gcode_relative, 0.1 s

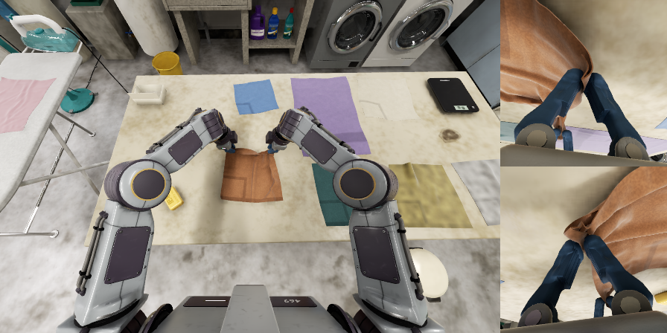R 520 -82 893, 1 24 -97, -100 1 -1, 3. L 521 73 893, 1 -24 -97, 100 0 1, 2. Base. Head 0 69. Camera 217 0 1479, 36 0 -93, 0 -100 0

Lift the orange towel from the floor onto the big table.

T1 G91 G1 X0.0 Y0.0 Z0.0 A0.0 B0.0 C0.0 S5.7
T2 G91 G1 X0.0 Y0.0 Z0.0 A0.0 B0.0 C0.0 S0.0
M100 (base) 19.8 0.3 0.0
